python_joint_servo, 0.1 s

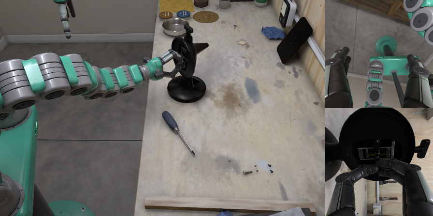R joints -36 10 21 30 0 -22 -37, 782 77 182, 97 22 -2, 2 1 100, 0, tips 0 -10 129, 12 6 130, -12 6 130. L joints -9 -1 1 17 -3 38 94, 401 173 357, 0 0 -100, -8 -100 0, 126, tips 0 75 145, 12 -74 147, -12 -74 147. Camera 494 -829 845, 16 70 -69, 97 -25 -4
right.servo_j([-0.634, 0.166, 0.371, 0.525, 0.008, -0.383, -0.649])
right.gripper.move(0.000)
right.move_thumb(0.000, -0.010, 0.129)
right.move_index(0.012, 0.006, 0.130)
right.move_middle(-0.012, 0.006, 0.130)
left.servo_j([-0.162, -0.015, 0.021, 0.302, -0.046, 0.660, 1.642])
left.gripper.move(0.126)
left.move_thumb(0.000, 0.075, 0.145)
left.move_index(0.012, -0.074, 0.147)
left.move_middle(-0.012, -0.074, 0.147)

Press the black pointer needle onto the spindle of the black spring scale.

right.servo_j([-0.637, 0.172, 0.371, 0.522, -0.012, -0.388, -0.635])
right.move_thumb(0.000, -0.007, 0.128)
right.move_index(0.012, 0.002, 0.128)
right.move_middle(-0.012, 0.005, 0.129)
